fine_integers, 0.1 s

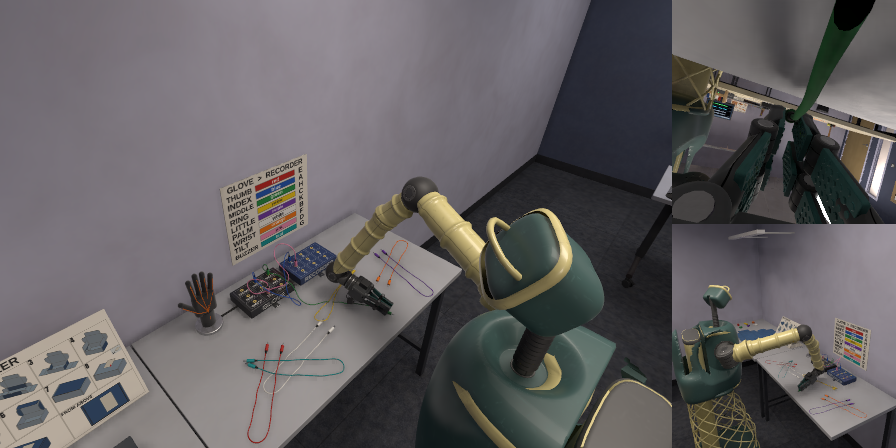R 573 -305 52, -92 -25 -31, 26 -96 0, 11. Base. Camera -9 565 1152, 58 -58 -58, -70 -72 3
57328,-30478,5151,24060,3256,-17424,1074,0,0,0

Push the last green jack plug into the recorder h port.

58516,-30435,9321,25076,3268,-16203,543,1,0,-1
